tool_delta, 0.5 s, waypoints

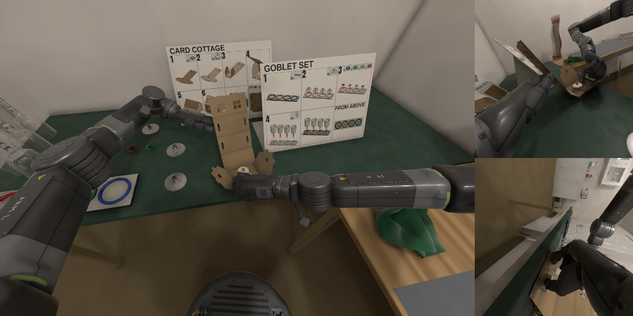R 13 454 283, -35 53 77, -91 0 -41, 19, tips 15 23 125, 15 71 126, 7 44 74, -10 41 66, -21 39 60. L -119 418 426, 37 84 -39, -92 37 -8, 30, tips 56 -103 75, 27 -143 97, 4 -153 102, -18 -144 98, -40 -122 87. Base. Head 3 40. Camera 473, -1 77 64, 100 1 0

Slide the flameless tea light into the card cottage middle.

R503488495499505500511t501493500i500508500m500500500l500500500 L500500500500500500499t500500500i500501500m500500500r500500500l500499498 B500500500
